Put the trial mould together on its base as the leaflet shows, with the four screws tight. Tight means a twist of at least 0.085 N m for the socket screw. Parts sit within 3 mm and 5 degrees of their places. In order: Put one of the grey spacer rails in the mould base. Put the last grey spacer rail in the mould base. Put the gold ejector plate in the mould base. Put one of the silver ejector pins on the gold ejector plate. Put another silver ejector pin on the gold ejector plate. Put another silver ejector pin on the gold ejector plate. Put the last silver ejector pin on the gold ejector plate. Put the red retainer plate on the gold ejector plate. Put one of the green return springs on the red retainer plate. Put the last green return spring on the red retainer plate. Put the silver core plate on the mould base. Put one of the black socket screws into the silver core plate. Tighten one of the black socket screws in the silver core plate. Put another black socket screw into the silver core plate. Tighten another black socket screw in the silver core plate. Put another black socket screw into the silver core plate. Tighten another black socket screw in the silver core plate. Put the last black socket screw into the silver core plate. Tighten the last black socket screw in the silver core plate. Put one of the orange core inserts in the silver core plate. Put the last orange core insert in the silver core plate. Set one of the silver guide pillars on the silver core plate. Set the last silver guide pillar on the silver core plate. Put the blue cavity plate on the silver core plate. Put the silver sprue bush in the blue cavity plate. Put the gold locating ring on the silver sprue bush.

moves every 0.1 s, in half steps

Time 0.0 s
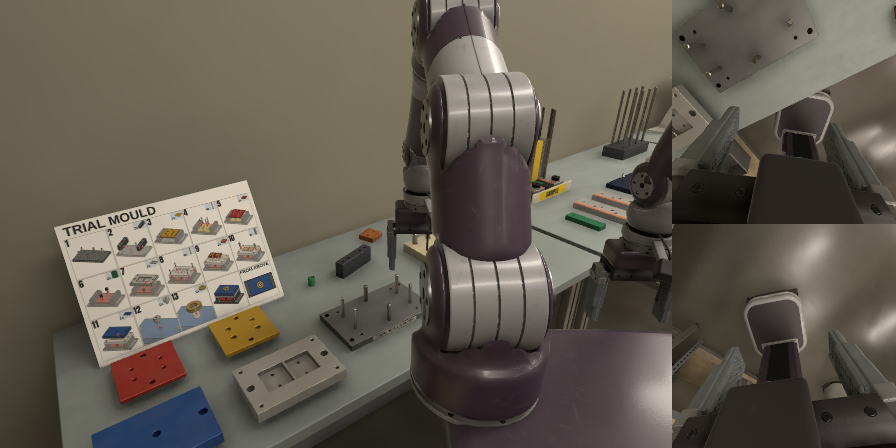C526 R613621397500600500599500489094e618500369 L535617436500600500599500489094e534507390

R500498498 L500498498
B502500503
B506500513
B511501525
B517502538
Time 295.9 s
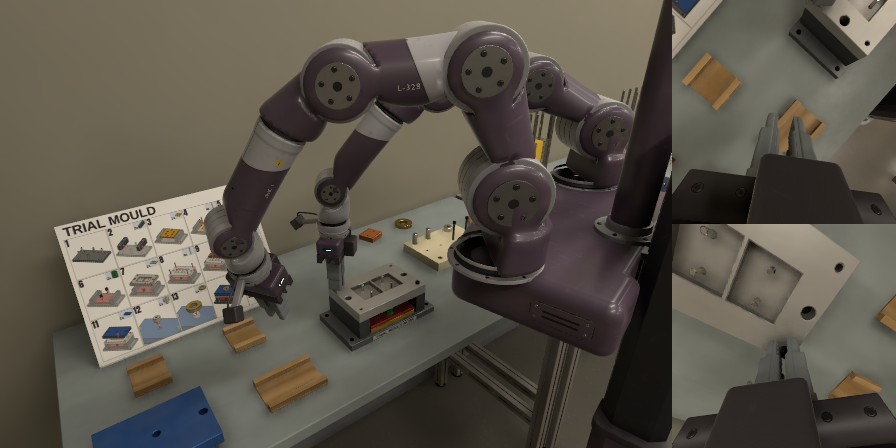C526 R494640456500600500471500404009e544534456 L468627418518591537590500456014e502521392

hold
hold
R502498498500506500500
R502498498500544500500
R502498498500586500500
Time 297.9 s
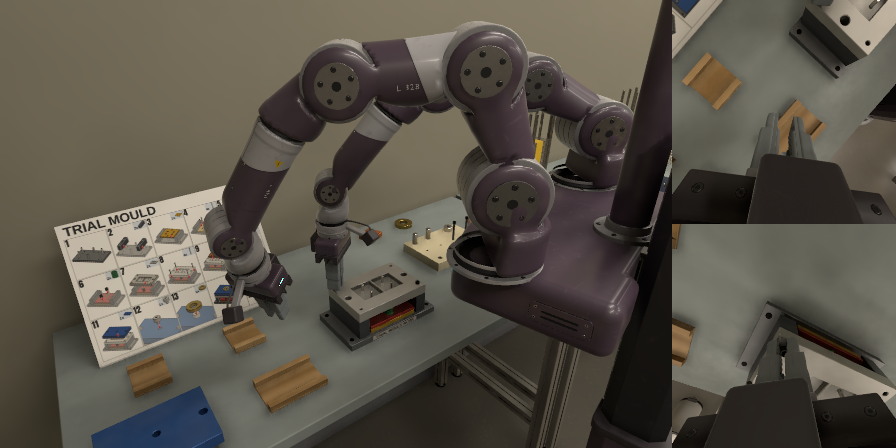C526 R493640456500600500542501591009e544534456 L468627418518591537590500456014e502521392

R508498499500612498500
R508498499500612500500
R506498499498612500500
R506498499498612500500
R506498499498610498500
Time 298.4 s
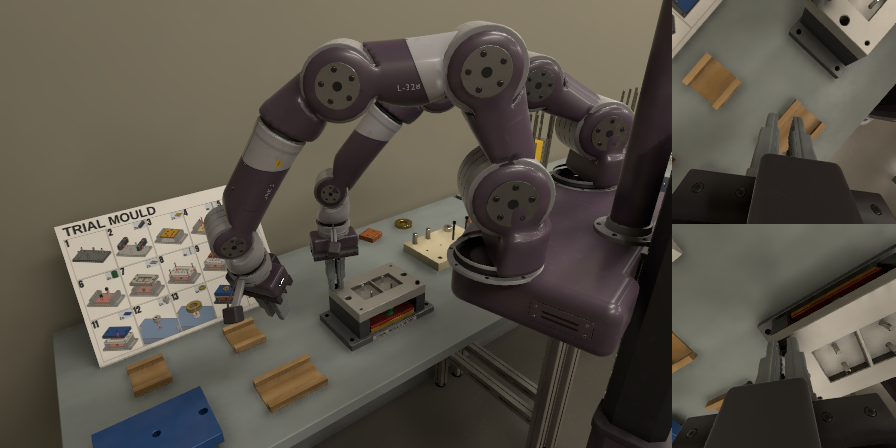C526 R494640456499600500599501512009e544534456 L468627418518591537590500456014e502521392

R507498497500610498500
R505498497500612500500
R505498497500612500500
R504498499498612500500
R504498499498612500500
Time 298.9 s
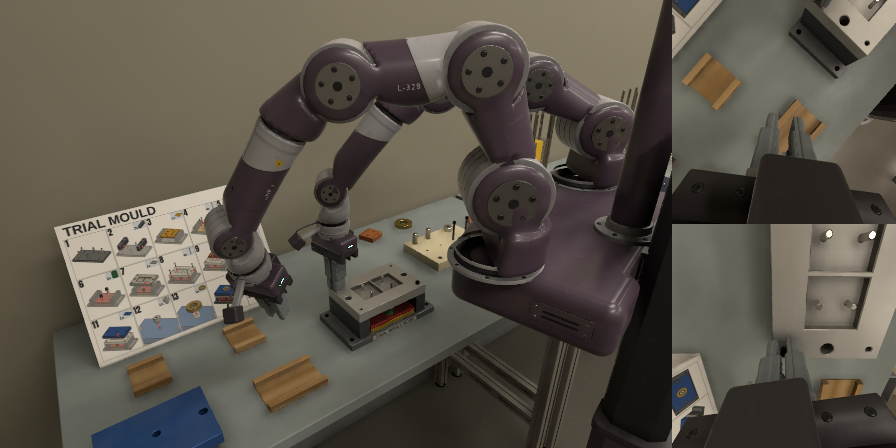C526 R494640456500600500562500422009e544534456 L468627418518591537590500456014e502521392

R502498498500604500506
R502498498500568500500
hold
hold
R502498500500492500500
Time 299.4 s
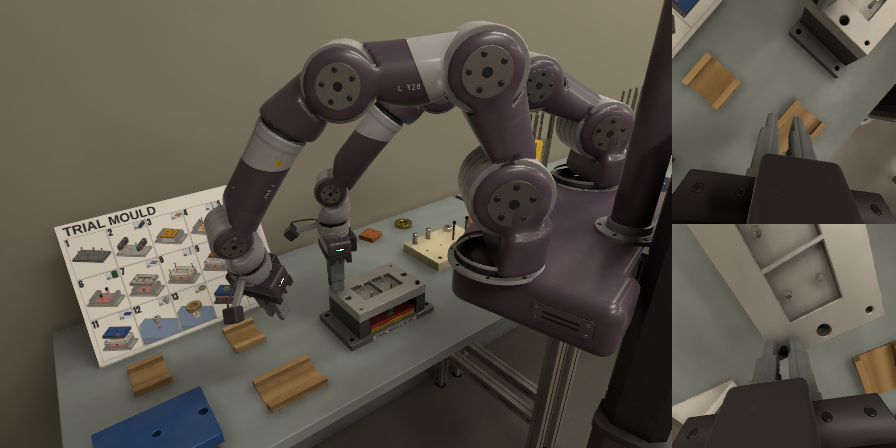C526 R494640456500600500527500404015e544534456 L468627418518591537590500456014e502521392

R502498500500454500500
R504498501500414500500
R504498501500392500500
R504496501500388500500
R504498501500388502500
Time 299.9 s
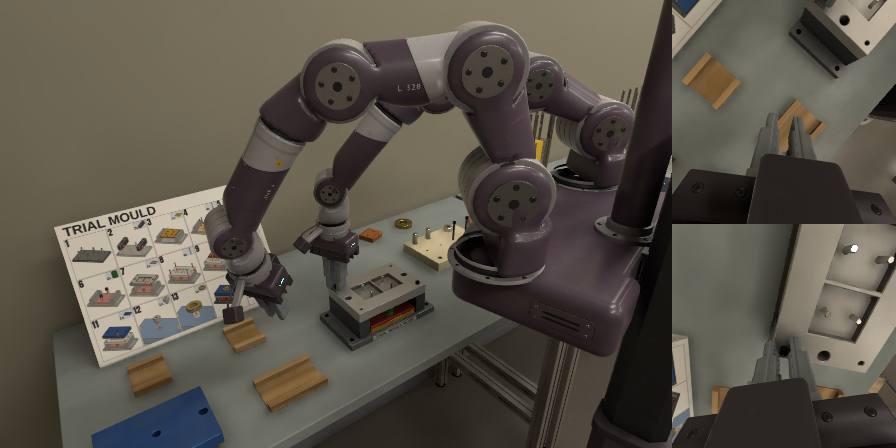C526 R494640456500600500589500454015e544534456 L468627418518591537590500456014e502521392

R502498500500388502500
R502498500500388500500
R504498499500388500500
R504500499500388500500
R504498501500390500500
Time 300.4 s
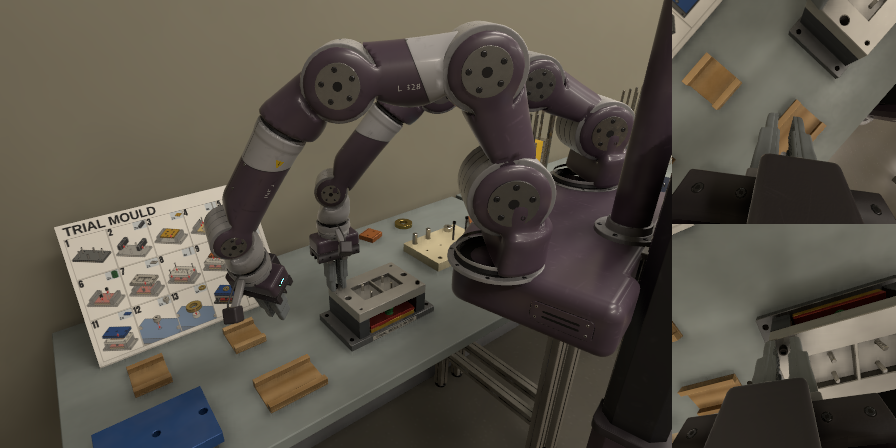C526 R494640456500600500585500552015e544534456 L468627418518591537590500456014e502521392

R502498500500390500500
R504498501500388500500
R504498501500386500500
R504498501500388500500
R502498500500388500500
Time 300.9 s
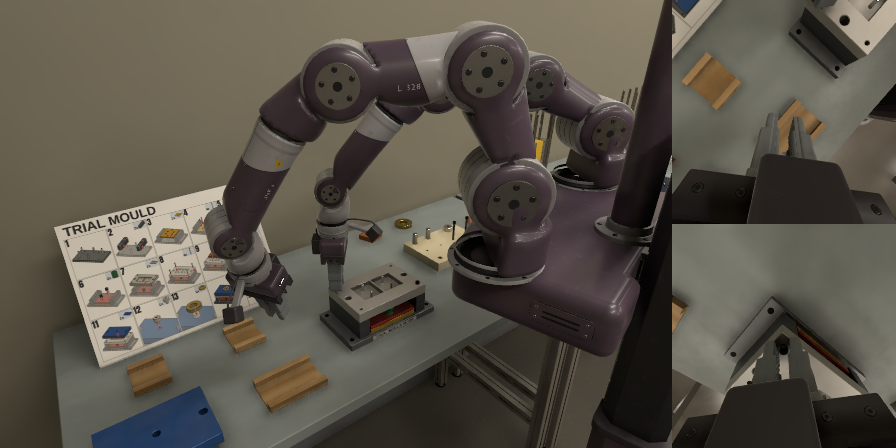C526 R494640456500600500510500600015e544534456 L468627418518591537590500456014e502521392

R502498498500390500500
R502498498500388500500
R504498499500388500500
R504498501500388502500
R502498500500388502500
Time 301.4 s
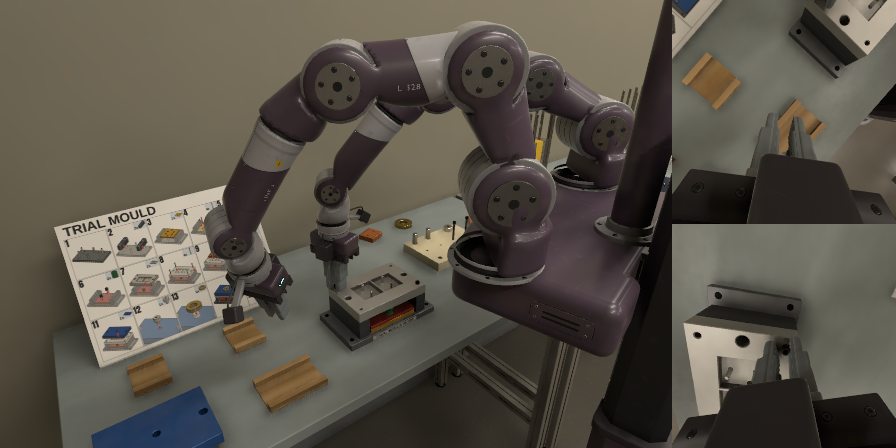C526 R494640456500600499415500552015e544534456 L468627418518591537590500456014e502521392

R502498500500388500500
R502498500500388500500
R502498500500388502500
R502498500500390502500
R504498501500388500500
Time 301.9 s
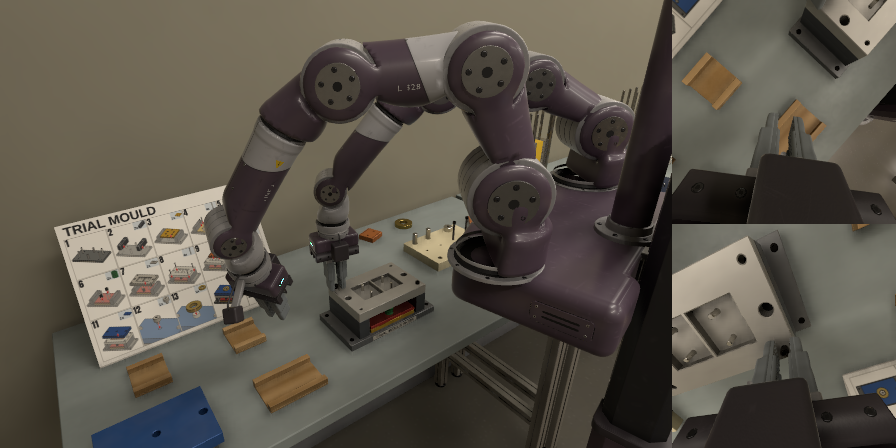C526 R494640456500600500411500455015e544534456 L468627418518591537590500456014e502521392

R504498501500388500500
R504498501500388502500
R502498500500396502500
R502498500500434502500
R502498500500474500500
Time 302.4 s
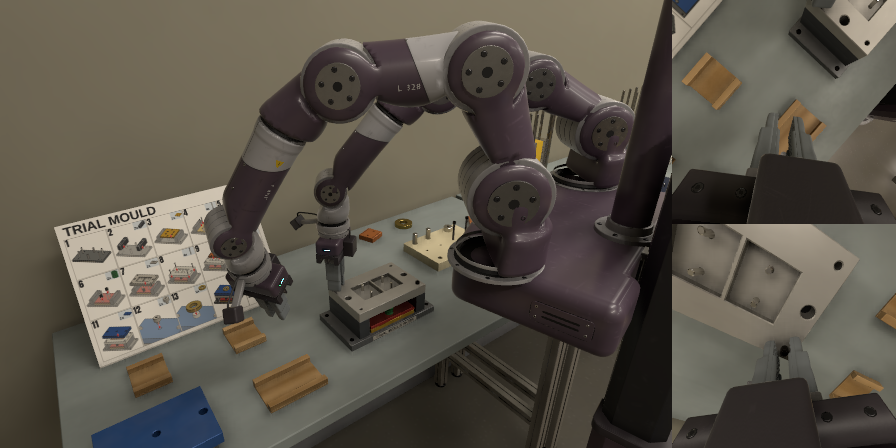C526 R494640456500600500471500404015e544534456 L468627418518591537590500456014e502521392

R504498501500496500500
hold
R504498499500502500494
hold
R502498500
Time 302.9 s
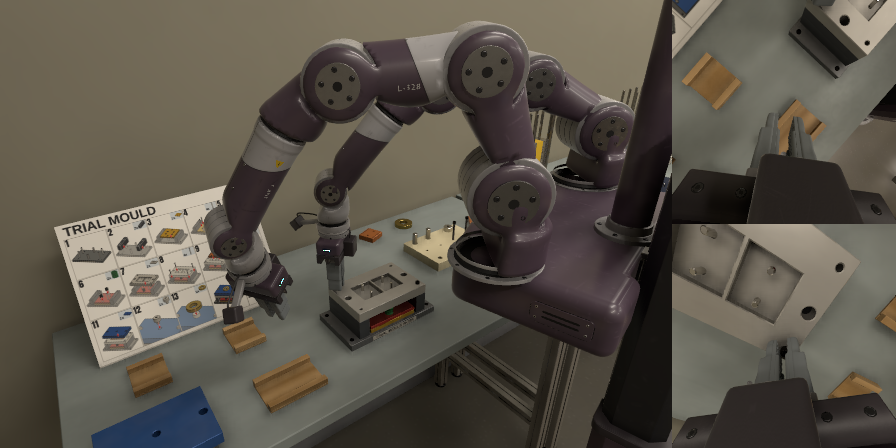C526 R494640456500600500471500404010e544534456 L468627418518591537590500456014e502521392

R502498500500500500497
hold
hold
R502498500500508502500
R502498500500546502500
R502498500500586500500
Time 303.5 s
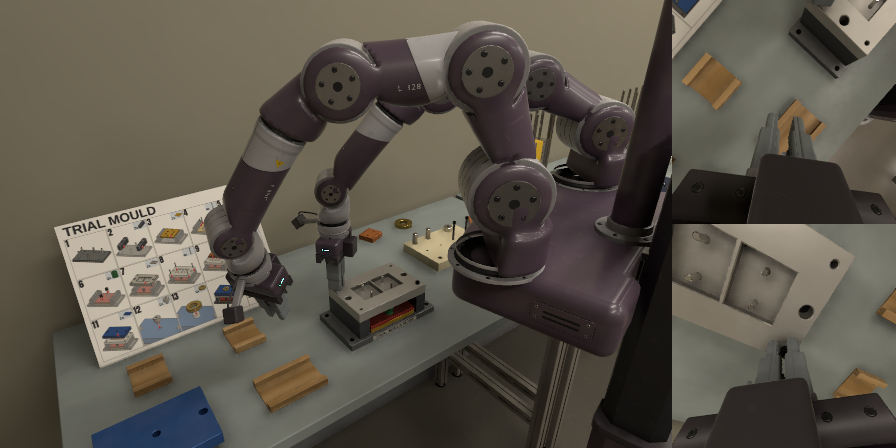C526 R494640456500600500458499409009e544534456 L468627418518591537590500456014e502521392

R502498500500606500500
R502498500500610500500
R504498501500612500500
R504498501500612500500
R504498503500612498500
